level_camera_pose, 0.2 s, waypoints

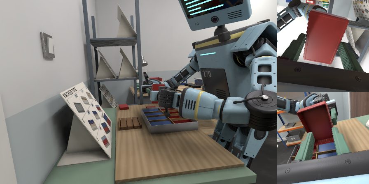R 83 153 929, 13 2 -99, -99 0 -13, 38. L 102 157 854, -5 8 100, -100 -7 -4, 69. Base. Camera 344, -1 16 99, 100 5 0
R521538482513502401401500487038 L526539463495508600400493496069 B500500500

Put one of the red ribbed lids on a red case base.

R521540488513514402401500487041 L528540463504518598401486506061
